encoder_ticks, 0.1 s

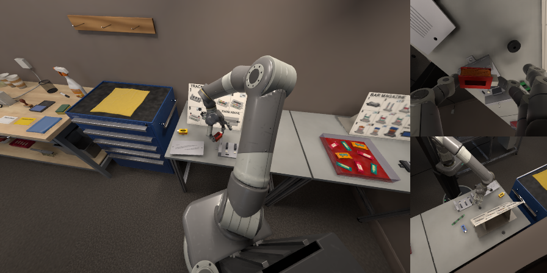R joints 39 38 38 102 -58 82 54, 516 -138 110, -30 -16 -94, 47 -88 0, 68, tips 0 -47 176, 30 94 177, 0 45 178, -30 94 177. Torso joints 774. Base. Camera 12 131 787, 59 -21 -78, -34 -94 0
2489,2478,2476,3212,1385,2983,2660,68,0,-47,176,30,94,177,0,45,178,-30,94,177,774,0,0,2048

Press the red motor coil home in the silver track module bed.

2512,2474,2448,3192,1453,2999,2764,53,0,-23,171,30,94,177,0,9,169,-30,94,177,774,0,0,2048
